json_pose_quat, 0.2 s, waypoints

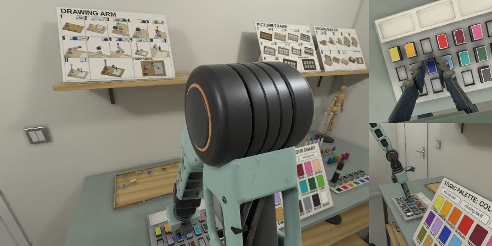R 403 -11 50, 30 -1 -95, 0 -100 1, 25. Base. Camera 8 105 667, 87 -30 -39, -33 -95 0
{"arm": {"position": [0.403, -0.011, 0.050], "rotation": [0.005, 0.989, 0.001, 0.151], "gripper": 0.025}, "base": [0.000, 0.000, 0.000]}

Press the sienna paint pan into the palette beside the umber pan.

{"arm": {"position": [0.430, -0.012, 0.072], "rotation": [0.007, 0.988, -0.016, 0.151], "gripper": 0.039}}
